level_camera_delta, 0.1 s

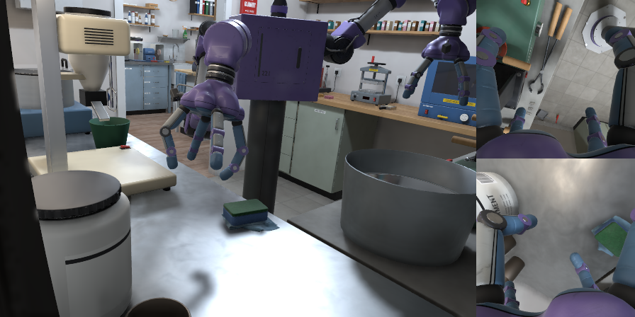R -62 251 705, -15 94 -31, 96 22 20, 90, tips 0 -55 179, 146 0 158, 0 55 179, -146 0 157. L 651 115 1170, 0 100 0, -96 0 -27, 195, tips 0 110 179, 110 0 179, 0 -110 179, -110 0 179. Camera 414, 2 31 95, 100 -7 0

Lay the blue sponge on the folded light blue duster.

R487491498500498499499i500500500m500500500r500500500 L500500500500500500500
